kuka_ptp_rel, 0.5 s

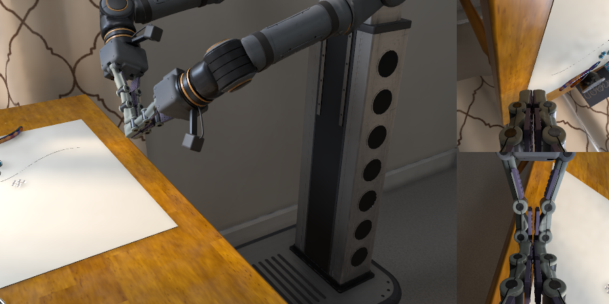R joints -6 -9 86 42 -72 54, 429 10 72, 20 74 -64, 86 18 48, 0. L joints -15 -7 90 48 -52 63, 434 31 54, 47 -65 -60, 86 18 47, 0. Torso joints 825. Camera 693 794 408, -45 -77 -45, -86 51 0

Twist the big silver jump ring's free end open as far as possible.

R: PTP_REL {A1 0.05, A2 0.05, A3 -0.06, A4 0.05, A5 0.01, A6 0.00}
R: GRIP(0.0)
L: PTP_REL {A1 10.83, A2 1.54, A3 -5.11, A4 -8.04, A5 -19.30, A6 8.63}
L: GRIP(0.0)
